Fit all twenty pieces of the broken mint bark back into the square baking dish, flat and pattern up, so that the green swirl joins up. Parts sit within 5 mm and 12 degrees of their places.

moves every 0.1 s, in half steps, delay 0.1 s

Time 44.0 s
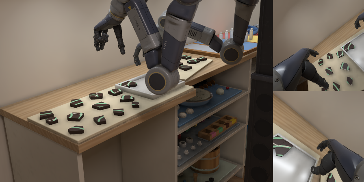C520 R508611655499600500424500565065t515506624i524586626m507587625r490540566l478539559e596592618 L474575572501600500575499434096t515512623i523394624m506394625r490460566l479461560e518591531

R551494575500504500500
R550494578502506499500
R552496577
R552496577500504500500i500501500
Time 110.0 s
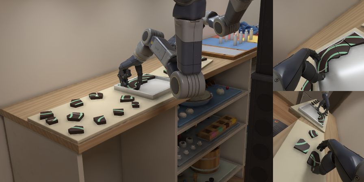C520 R547621704499600499427498432064t515508624i523586626m506587626r490540566l478539559e597571657 L490621611500600502584501446049t515487625i524422626m507423625r490457556l478458551e537594524

Lt500501500i500497500r500501504l500501503
Lr500502507l501502506
Lr500501504l501500503
Lr500499503l500500503
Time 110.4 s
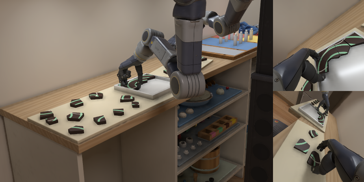C520 R547621704499600499427498432064t515508624i523586626m506587626r490540566l478539559e597571657 L490621611500600502584501446054t515488625i524419626m507419625r490459562l479460556e537594524

Lr500500502l500500502
Lr500500502
hold
Lr500501501l500500501
Lr500501501
Lr500501501
Ll501501501
hold
L500498497
L499490496
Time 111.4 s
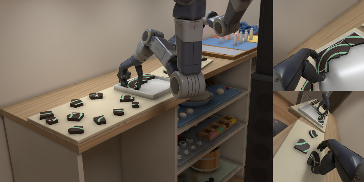C520 R547621704499600499427498432064t515508624i523586626m506587626r490540566l478539559e597571657 L490621611500600502584501446054t515488625i524419626m507419625r490460566l479461560e537594524

L498480494500502500500
L491468492500508500500
L478460490500516500500
L469466485500524500500
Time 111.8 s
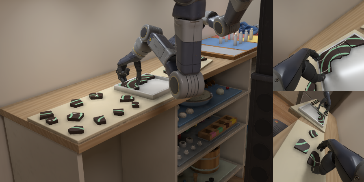C520 R547621704499600499427498432064t515508624i523586626m506587626r490540566l478539559e597571657 L488615610500600502580501440054t515488625i524419626m507419625r490460566l479461560e536594525

L463478484500530500500
L462486483500532500500
L458492481500532500500i500499500
L458494481500530500500
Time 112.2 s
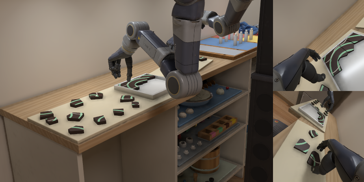C520 R547621704499600499427498432064t515508624i523586626m506587626r490540566l478539559e597571657 L479612606500600501564501423054t515488625i524419626m507419625r490460566l479461560e534594526

L459496480500530500500
L460498481500532500500e469496503
L459498482501532502500m500499500
L458498481501530502500
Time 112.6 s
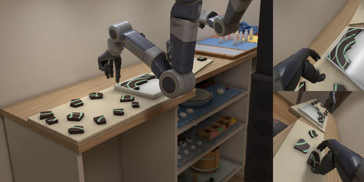C520 R547621704499600499427498432064t515508624i523586626m506587626r490540566l478539559e597571657 L470611603500600501544501410054t515488625i524419626m507419625r490460566l479461560e528593528

L459500482500530500500
L459502482500530500500
L460504484500532500500
L460510484500532500500
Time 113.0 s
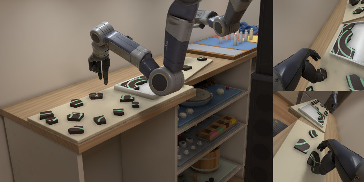C520 R547621704499600499427498432064t515508624i523586626m506587626r490540566l478539559e597571657 L461612599501600501521501402055t515488625i524419626m507418625r490460566l479461560e519591529

L462518483500530500500
L470532483500522500500
L481542487501514502500
L492536494
